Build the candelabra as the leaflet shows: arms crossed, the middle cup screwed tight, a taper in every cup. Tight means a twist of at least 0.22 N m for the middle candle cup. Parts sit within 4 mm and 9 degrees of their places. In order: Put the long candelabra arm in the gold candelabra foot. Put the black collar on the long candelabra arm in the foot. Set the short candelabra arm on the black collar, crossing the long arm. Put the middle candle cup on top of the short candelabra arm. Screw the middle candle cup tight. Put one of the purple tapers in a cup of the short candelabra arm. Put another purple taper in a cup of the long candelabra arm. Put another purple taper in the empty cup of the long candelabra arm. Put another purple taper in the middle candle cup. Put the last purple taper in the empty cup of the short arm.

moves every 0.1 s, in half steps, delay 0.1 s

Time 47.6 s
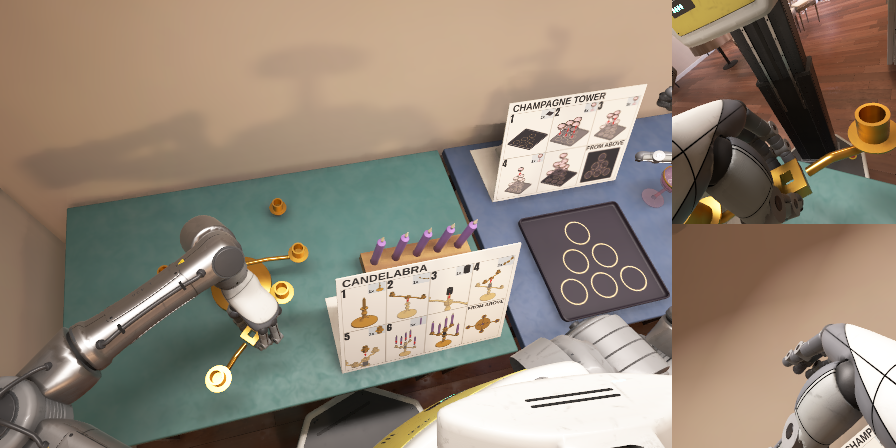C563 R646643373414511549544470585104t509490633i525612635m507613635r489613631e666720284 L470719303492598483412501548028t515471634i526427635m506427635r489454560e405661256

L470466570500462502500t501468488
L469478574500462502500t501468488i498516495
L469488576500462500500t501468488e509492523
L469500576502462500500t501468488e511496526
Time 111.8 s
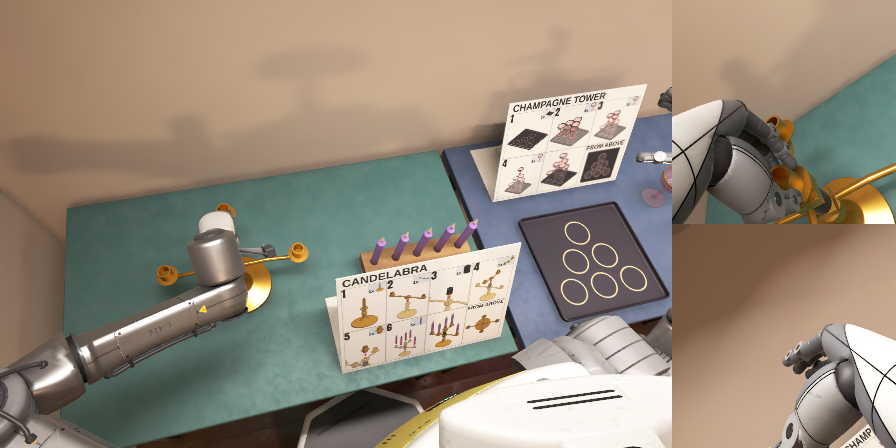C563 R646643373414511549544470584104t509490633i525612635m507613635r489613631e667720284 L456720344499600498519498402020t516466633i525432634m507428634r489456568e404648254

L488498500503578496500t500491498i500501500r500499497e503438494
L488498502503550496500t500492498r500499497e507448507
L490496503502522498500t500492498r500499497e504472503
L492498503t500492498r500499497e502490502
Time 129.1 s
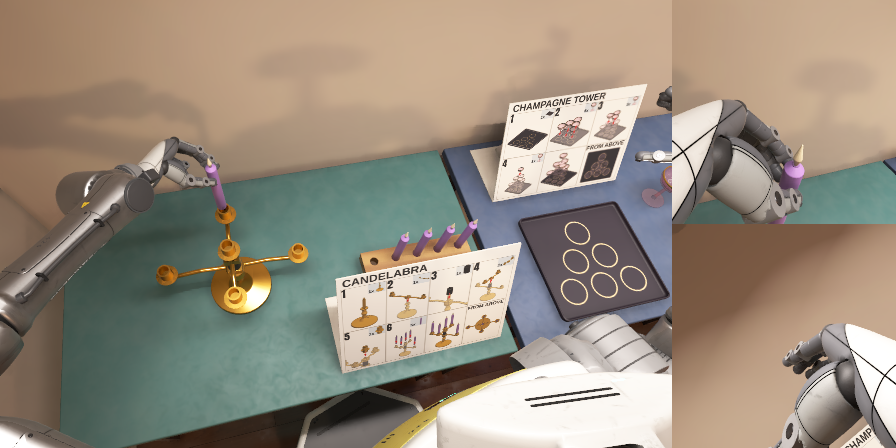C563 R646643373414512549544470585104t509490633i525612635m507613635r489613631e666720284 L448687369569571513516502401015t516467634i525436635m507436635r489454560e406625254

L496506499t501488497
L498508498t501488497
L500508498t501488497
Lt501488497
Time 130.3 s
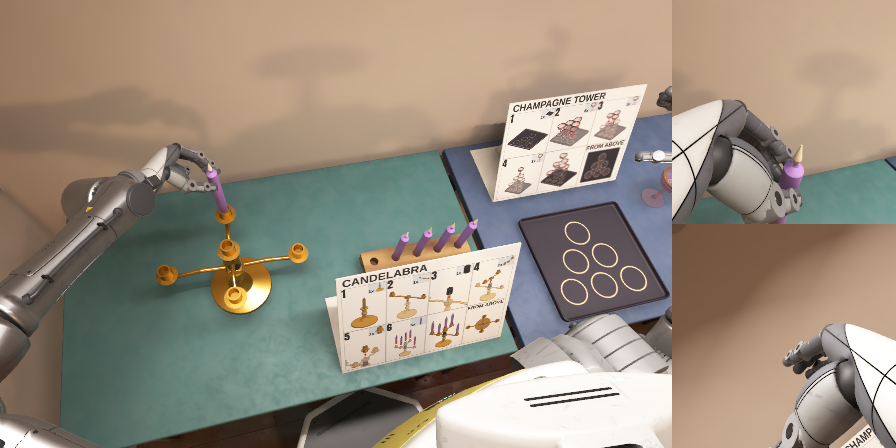C563 R646643373414512549544470585104t509490633i525612635m507613635r489613631e666720284 L448692369570571513516501401015t516467634i525436635m507436635r489454560e406629254

Lt500488497
L500506498t500488497
L500520498t500488497
L499526496t500488497
L499520496t500488497
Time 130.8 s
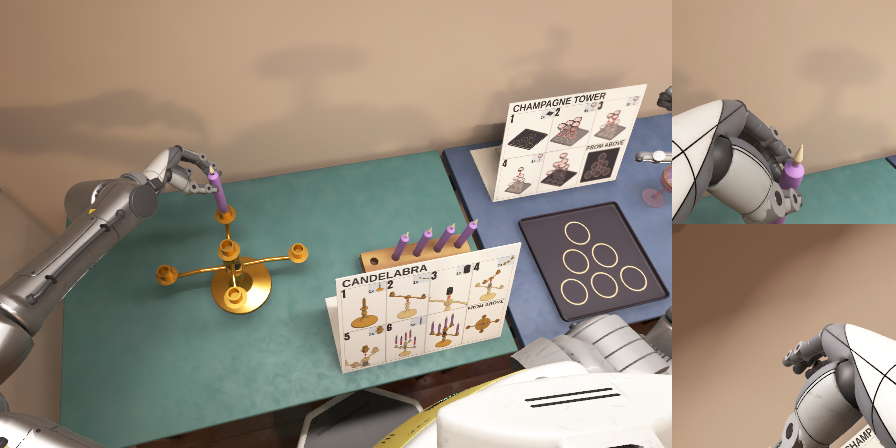C563 R646643373414511549544470585104t509490633i525612635m507613635r489613631e666720284 L448695369570571512516501401015t516467634i525436635m507436635r489454560e406630255

L499510496t500488497
Lt500488497
Lt500488497
Lt500488497
Lt500488497
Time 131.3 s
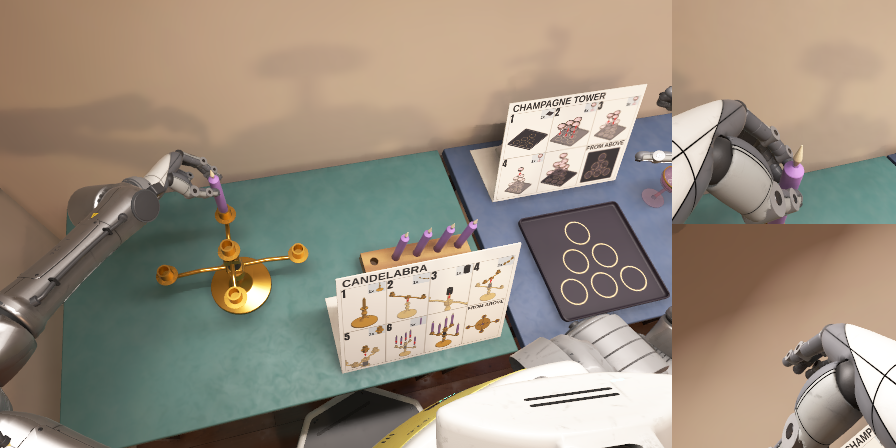C563 R646643373414512549544470585104t509490633i525612635m507613635r489613631e666720284 L448697369570571513516502401015t516467634i525436635m507436635r489454560e405632255

Lt500494499i500502500m500503499
Lt500501500i500499500m500499500
hold
hold
Lt500501500i500499500m500499500
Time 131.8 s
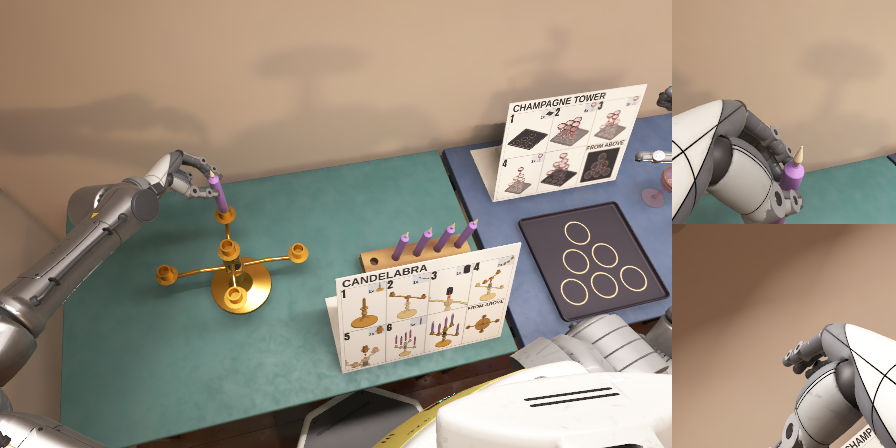C563 R646643373414512549544470585104t509490633i525612635m507613635r489613631e666720284 L448697369570571513516501401018t515469634i525435635m507435635r489454560e405632255

Li500498500m500498500
Lt499505500i500494500m500494500r500501501
Lt499507500i500490500m500490500r500502505
Lt499508500i500489500m500489500r500501506
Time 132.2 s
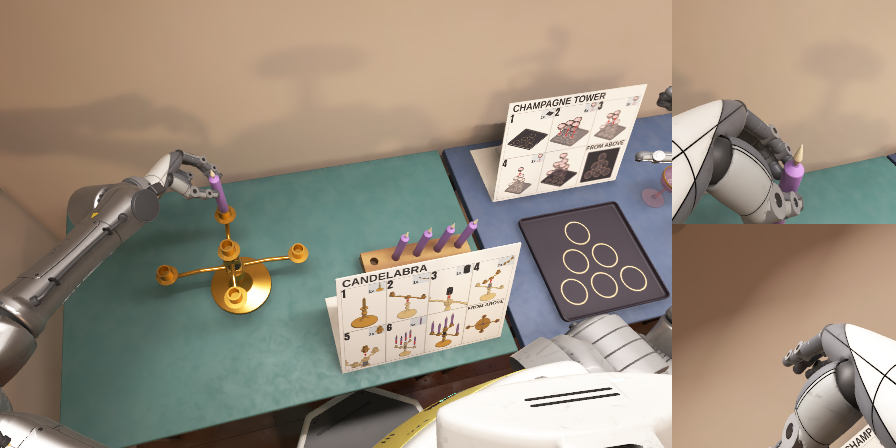C563 R646643373414512549544470585104t509490633i525612635m507613635r489613631e666720284 L448697369570571513516501401028t515473635i525429635m507429635r489455562e405632255

Lr500501506
Lt500502500r500501506
hold
L500498498
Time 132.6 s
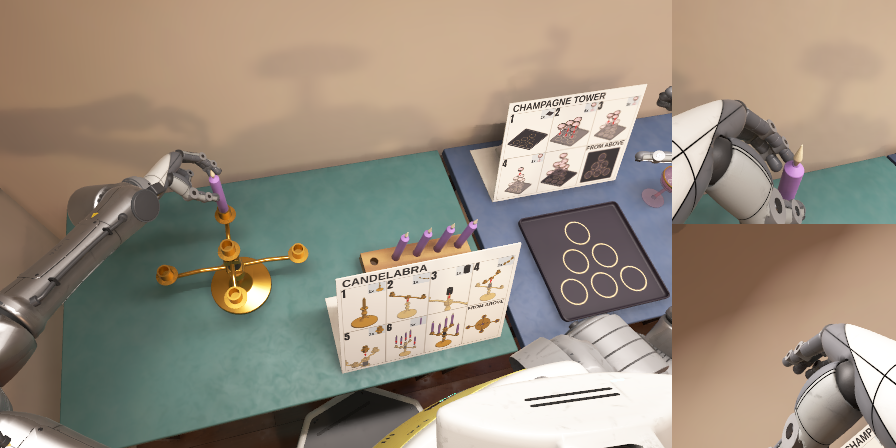C563 R646643373414512549544470585104t509490633i525612635m507613635r489613631e666720284 L448697369570571513516501401040t514478634i525422635m507422635r489456570e405632255

Lr500500501
hold
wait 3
L489486494
L471470490
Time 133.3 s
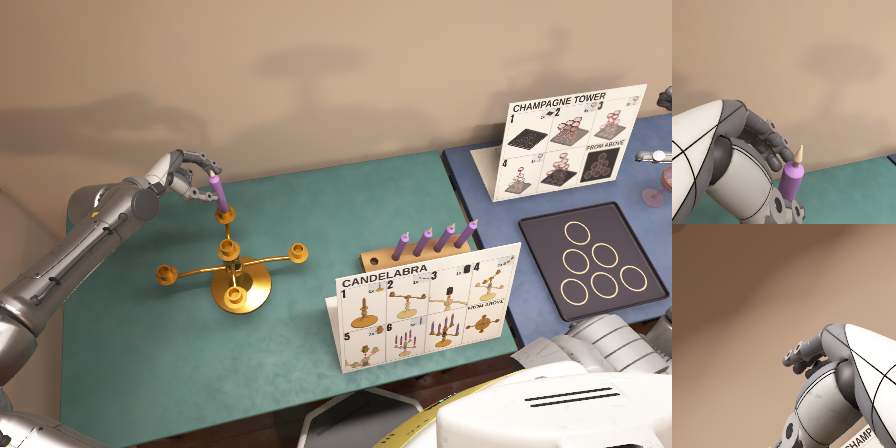C563 R646643373414512549544470585104t509490633i525612635m507613635r489613631e666720284 L447696369570571512516501401040t514478634i525422635m507421635r489456571e405632255

L455454488
L451444487e495494481
L475430490500506498500e500484488
L517416496498512498500
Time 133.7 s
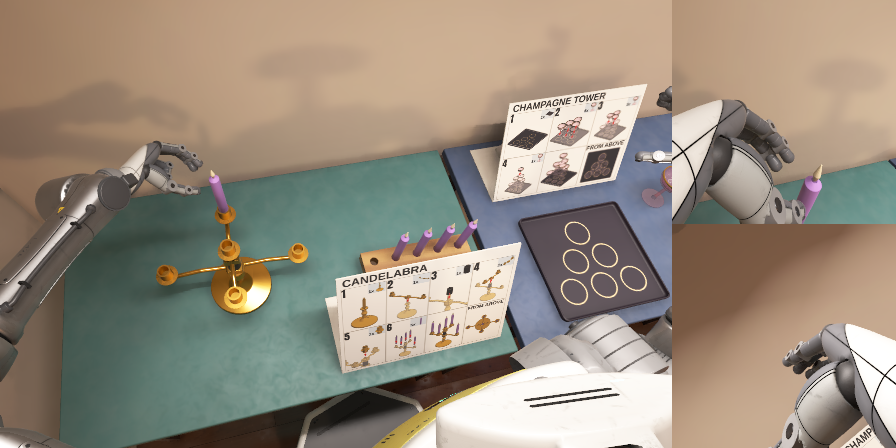C563 R646643373414512549544470585104t509490633i525612635m507613635r489613631e666720284 L439687367570571513516502401040t514478634i525422635m507421635r489456571e404632251

L556416504498516498500
L583426510500518498500
L599444516500518498500e520476541
L604458519500518498500e525476552
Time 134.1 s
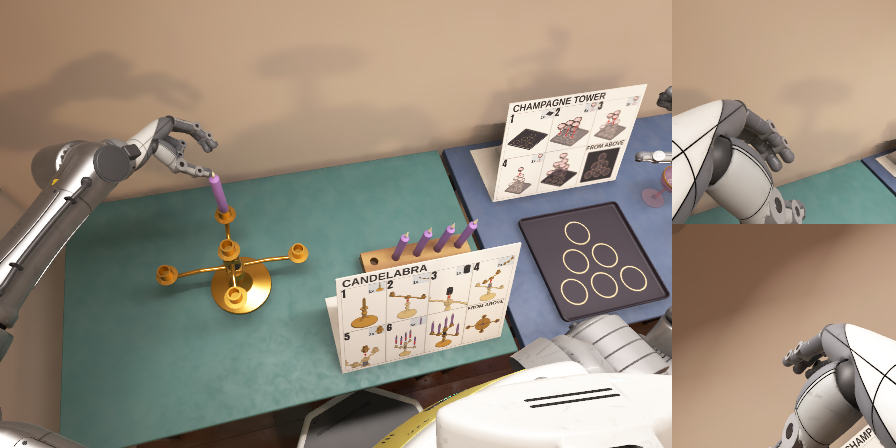C563 R646643373414511549544470585104t509490633i525612635m507613635r489613631e666720284 L452671368572569504505501400040t514478634i525422635m507421635r489456571e406626253

L608478519498518498500
L610494520498518498500
L611510518500518498500
L611522516500518498500e533512565
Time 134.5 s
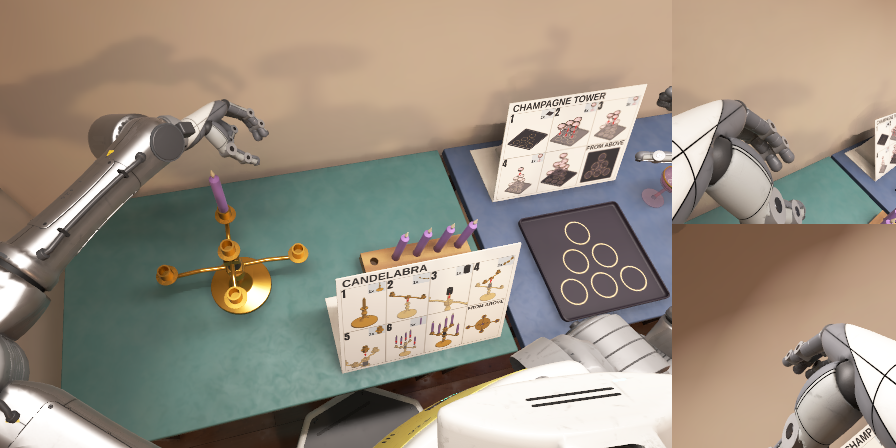C563 R646643373414512549544470585104t509490633i525612635m507613635r489613631e666720284 L478668373572569492490500401040t514478634i525422635m507421635r489456571e413623267

L607534513500516498500e535516566
L603542513500516498500e537524566
L600552510501516496500e537536564
L594562507501516496500e539546564
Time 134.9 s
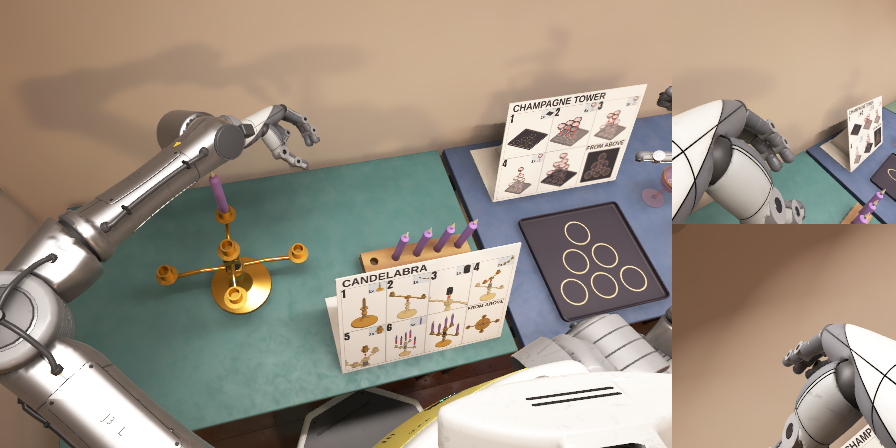C563 R646643373414512549544470585104t509490633i525612635m507613635r489613631e666720284 L497675375572568484479499402040t514478634i525422635m507421635r489456571e419626277

L588570504500516498500
L585574502500516498500
L581578499500516498500
L576582495500516498500e543572551
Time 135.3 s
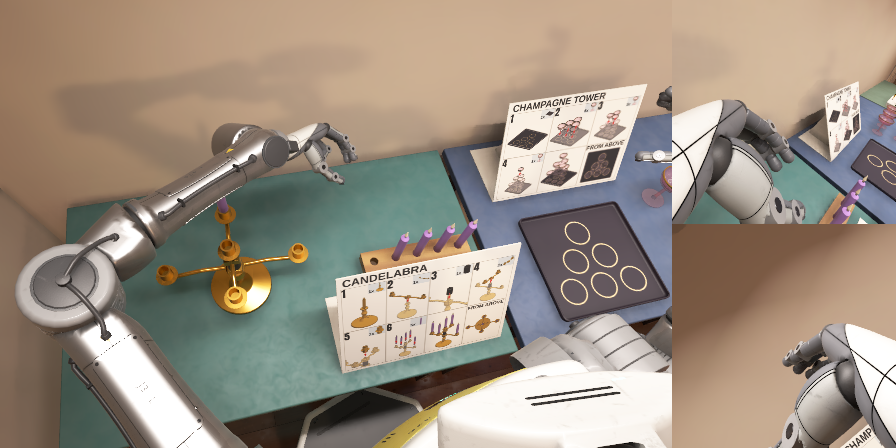C563 R646643373414512549544470585104t509490633i525612635m507613635r489613631e667720284 L518693376570566474466499406040t514478634i525422635m507421635r489456571e429640292

L570588494500516498500e546574543
L566592491500516498500e547582537
L562594489500516498500e550590531
L559596486500518498500e553588526
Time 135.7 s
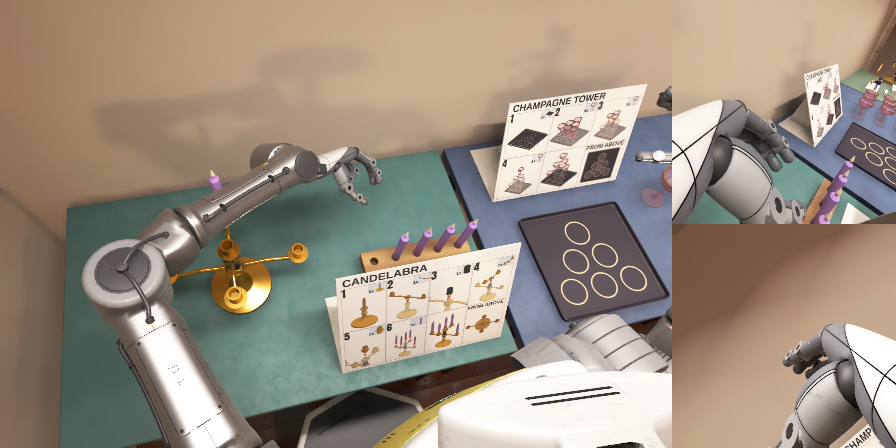C563 R646643373414512549544470585104t509490633i525612635m507613635r489613631e667720284 L532712375567565465454499411040t514478634i525422635m507421635r489456571e439656300

L553598485502516498500e555586522
L551600485502516498500
L540586486500514498500
L530568486500510500500
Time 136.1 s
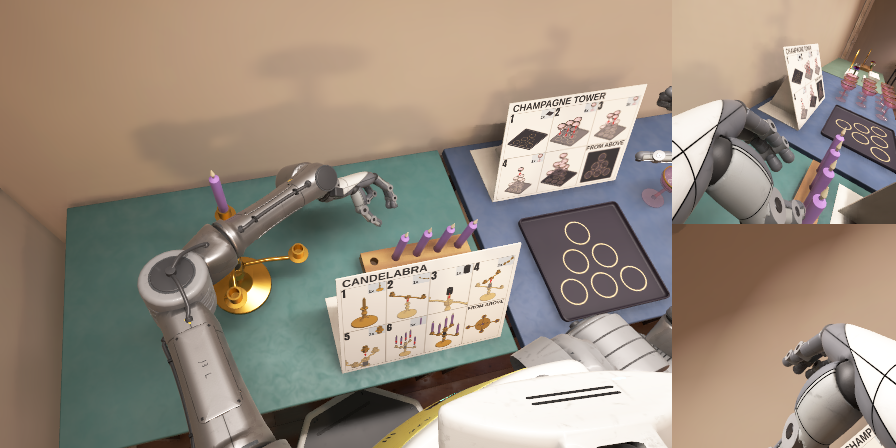C563 R646643373414512549544470585104t509490633i525612635m507613635r489613631e667720284 L542732372564564457444500417040t514478634i525422635m507421635r489456571e450675303

L518538490500506500500
hold
L499500496
hold
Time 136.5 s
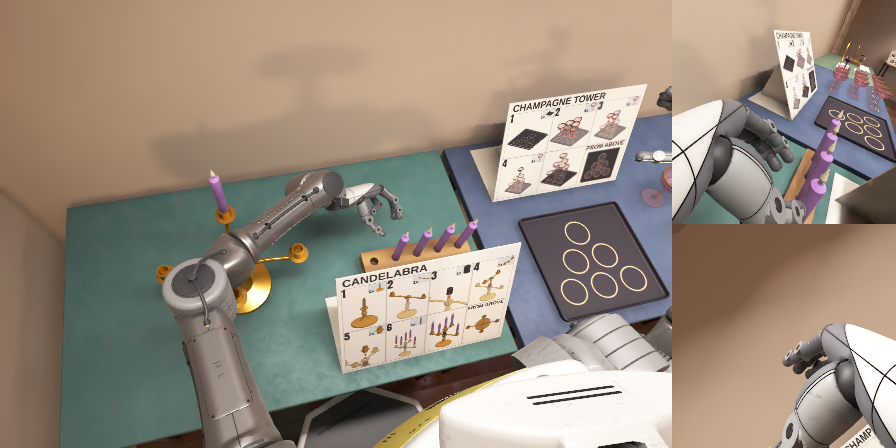C563 R646643373414512549544470585104t509490633i525612635m507613635r489613631e667720284 L545738371563564455441500419040t514478634i525422635m507421635r489456571e454679303

hold
L509508491
L523522483502498502500
L532532476e514510502
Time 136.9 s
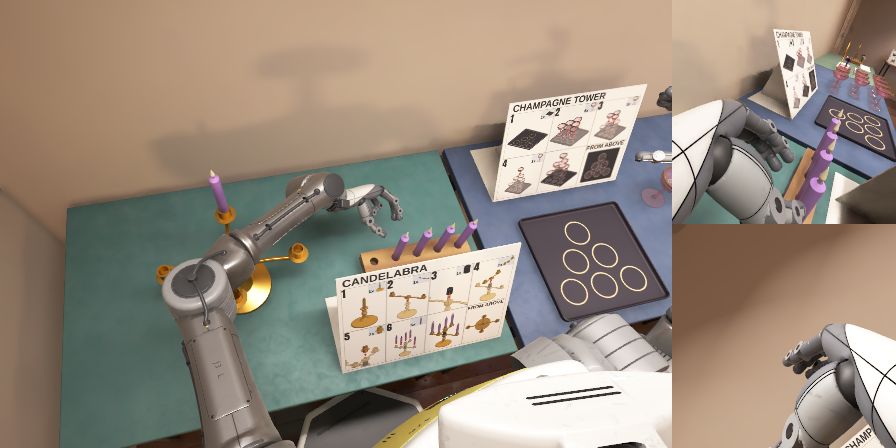C563 R646643373414512549544470585104t509490633i525612635m507613635r489613631e667720284 L547740369562564455442500419040t514478634i525422635m507421635r489456571e454680303

L534532474t500498500m500501500e516512502
L532530476t501495500i500504500m500504500e518514503
L527528478t501494500i500505500m500505500
L519518482t501494500i500505500m500505500
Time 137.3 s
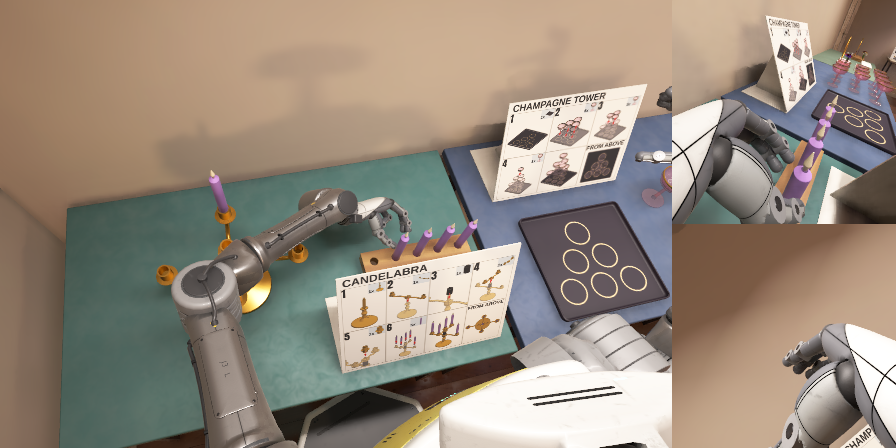C563 R646643373414511549544470585104t509490633i525612635m507613635r489613631e666720284 L553746365562565456442500419035t514475634i525423635m507424636r489456571e456682303

Lt501495500i500505500m500505500
L501500496t501495500i500505500m500505500
Lt501496500i500505500m500505500
Lt501495500i500505500m500505500
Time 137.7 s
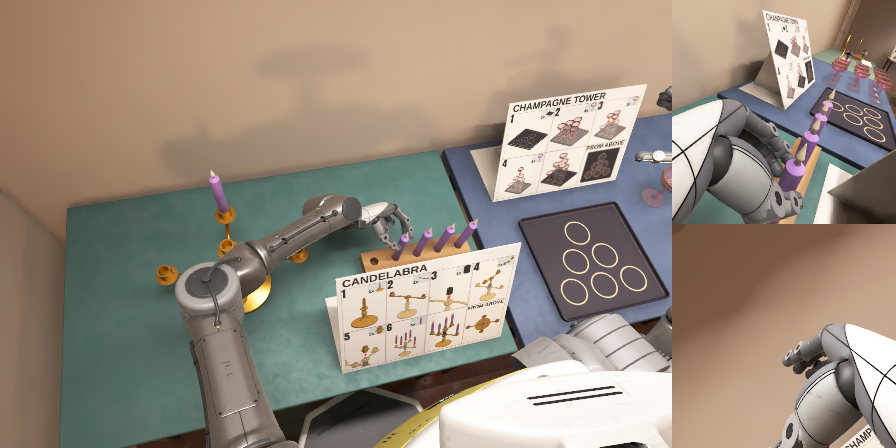C563 R646643373414512549544470585104t509490633i525612635m507613635r489613631e666720284 L554748364562565456442500418021t516468634i525431635m507431636r489456571e457683303

Lt501495500i500505500m500505500
Lt500499500i500505500m500506500
L501484496t500496499i500502499m500502499
L499462496t501490497i499503499m500503498r500500498
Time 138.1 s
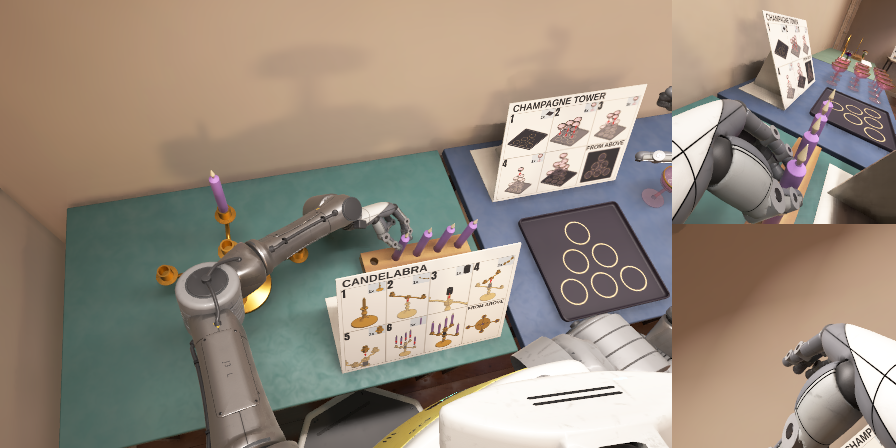C563 R646643373414512549544470585104t509490633i525612635m507613635r489613631e666720284 L555747364562565456442500418017t515468635i526435636m507435636r489456571e457682303

L498448498t502484495i499504498m500504497r500500497
L498448498t501485495i499505498m500505497
L501462496t501486496i499507498m500507497r500500497
Lt501487496r500500497
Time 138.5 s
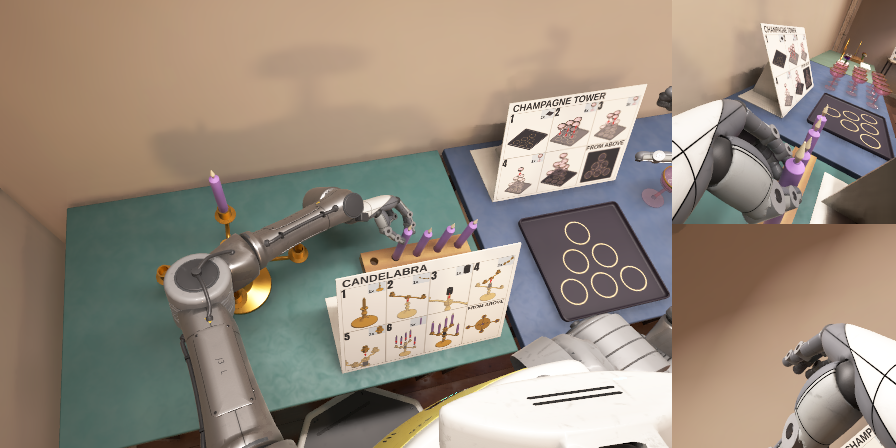C563 R646643373414511549544470585104t509490633i525612635m507613635r489613631e666720284 L554739364562565456442500418015t516464634i526433635m507433635r489456568e454677304

Lt501488496i499508498m499508497
Lt501487496r500499497
Lt501487497r500499497
L497480495500498500500t501487496m500507498e495480503
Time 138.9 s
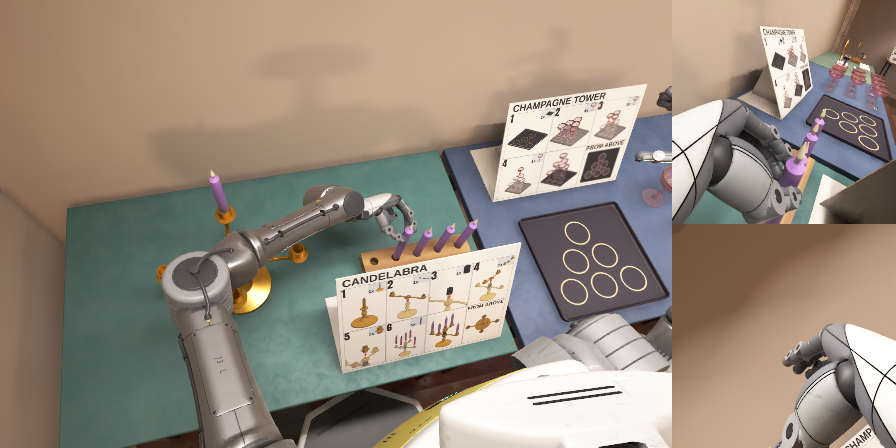C563 R646643373414511549544470585104t509490633i525612635m507613635r489613631e666720284 L555738364562565456442500418015t516465634i526434635m506434635r489455564e454675304

L491452495500494500500t501486496r500499497e481452505
L485420494502490500500t501486496i499506498e467422503
L479398491502490500500t501486496r500499498e464400501
L473386490500488500500t501486496r500499499e462382495
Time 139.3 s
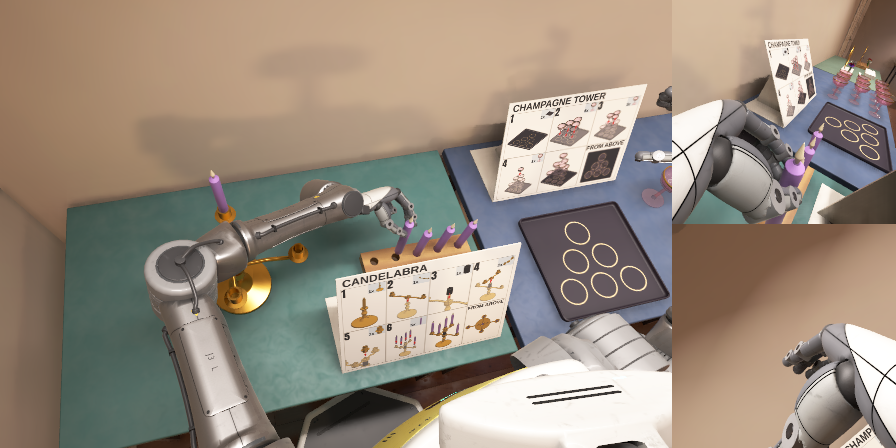C563 R646643373414511549544470585104t509490633i525612635m507613635r489613631e667720284 L553726364564565460446501416015t516465634i526434635m507434636r489454561e449666304

L467386487500488500500t501486496e465384487
L462388486500488500500t501486496
L456388486500488500500t501486496
L448394483500488500500t501486496
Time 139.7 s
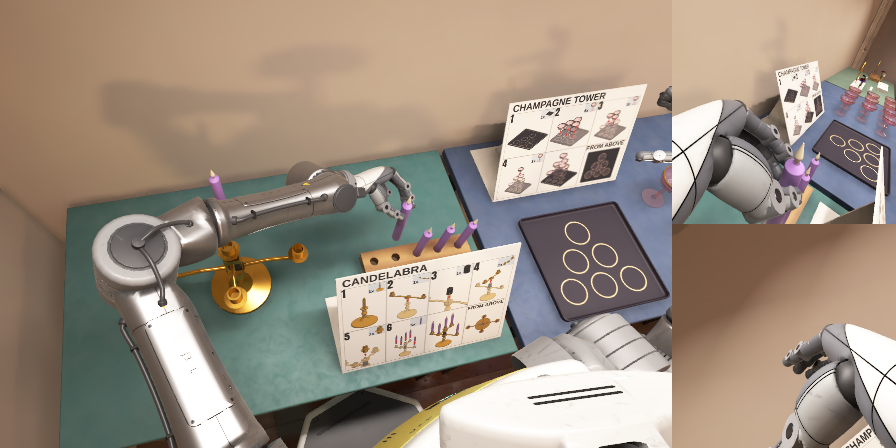C563 R646643373414511549544470585104t509490633i525612635m507613635r489613631e666720284 L544700362568565467456501410015t516465634i526434635m507434636r489454560e439635300

L440396481500488500500t501487496
L432404480500488500500t501487496m499507497e460424442
L426410479500488500500t501487496
L418418478500488500500t501486496
